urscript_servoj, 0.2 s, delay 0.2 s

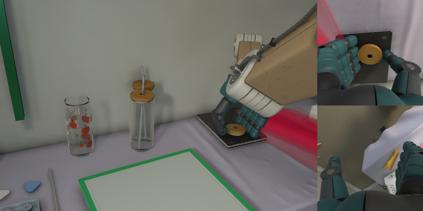R joints 57 16 62 18 -116 -80, 662 -242 227, 0 0 -100, 0 100 0, 156, tips 0 -96 181, 43 93 184, 14 93 184, -14 93 184, -43 93 184. L joints 40 30 51 -152 91 122, 613 435 41, 2 -2 -100, -63 78 -3, 62, tips 0 46 180, 43 -42 184, 14 -42 184, -14 -42 184, -43 -42 184. Torso joints 533. Camera -267 387 526, 84 30 -45, 36 -93 4
servoj([0.9881, 0.2821, 1.0894, 0.3224, -2.0321, -1.4028]) # right
rq_move(0) # right
set_thumb([0.000, -0.096, 0.181]) # right
set_index([0.043, 0.093, 0.184]) # right
set_middle([0.014, 0.093, 0.184]) # right
set_ring([-0.014, 0.093, 0.184]) # right
set_little([-0.043, 0.093, 0.184]) # right
servoj([0.6899, 0.5171, 0.8907, -2.6506, 1.5951, 2.1266]) # left
rq_move(154) # left
set_thumb([0.000, 0.046, 0.180]) # left
set_index([0.043, -0.042, 0.184]) # left
set_middle([0.014, -0.042, 0.184]) # left
set_ring([-0.014, -0.042, 0.184]) # left
set_little([-0.043, -0.042, 0.184]) # left
set_torso([0.533])

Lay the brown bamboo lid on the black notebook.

servoj([0.9879, 0.2820, 1.0909, 0.3225, -2.0333, -1.4025]) # right
servoj([0.6817, 0.5219, 0.8911, -2.6376, 1.5854, 2.1214]) # left
rq_move(142) # left
set_thumb([0.000, 0.050, 0.180]) # left
set_index([0.043, -0.045, 0.184]) # left
set_middle([0.014, -0.046, 0.184]) # left
set_ring([-0.014, -0.046, 0.184]) # left
set_little([-0.043, -0.045, 0.184]) # left
